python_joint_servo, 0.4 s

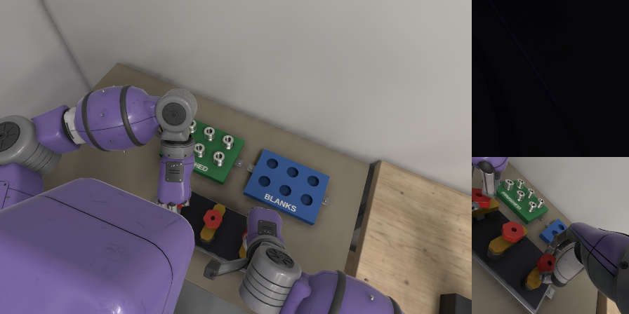R joints 152 52 -102 139 74 -73 78, 423 -95 99, -1 0 -100, 97 24 -1, 33, tips 16 22 124, 25 70 126, 6 71 125, -11 43 56. L joints 128 35 -82 93 132 -103 -91, 423 96 98, 0 -1 -100, 93 38 0, 33, tips 16 -22 124, 24 -69 125, 6 -70 125, -10 -42 56. Torso joints 331. Camera 262 -85 709, 46 15 -87, 42 -91 7
right.servo_j([2.655, 0.902, -1.782, 2.433, 1.300, -1.282, 1.360])
right.gripper.move(0.033)
right.move_thumb(0.016, 0.022, 0.124)
right.move_index(0.025, 0.070, 0.126)
right.move_middle(0.006, 0.071, 0.125)
right.move_ring(-0.011, 0.043, 0.056)
left.servo_j([2.226, 0.618, -1.438, 1.631, 2.307, -1.797, -1.595])
left.gripper.move(0.033)
left.move_thumb(0.016, -0.022, 0.124)
left.move_index(0.024, -0.069, 0.125)
left.move_middle(0.006, -0.070, 0.125)
left.move_ring(-0.010, -0.042, 0.056)
torso.move(0.331)

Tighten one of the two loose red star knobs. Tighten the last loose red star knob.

right.servo_j([2.661, 0.590, -1.769, 2.344, 1.429, -1.735, 2.202])
right.gripper.move(0.019)
right.move_thumb(0.016, 0.030, 0.123)
right.move_index(0.024, 0.065, 0.125)
right.move_middle(0.006, 0.067, 0.124)
left.servo_j([2.434, 0.420, -1.722, 1.585, 2.311, -1.988, -2.283])
left.gripper.move(0.019)
left.move_thumb(0.016, -0.030, 0.122)
left.move_index(0.024, -0.067, 0.124)
left.move_middle(0.006, -0.067, 0.124)
left.move_ring(-0.010, -0.043, 0.056)
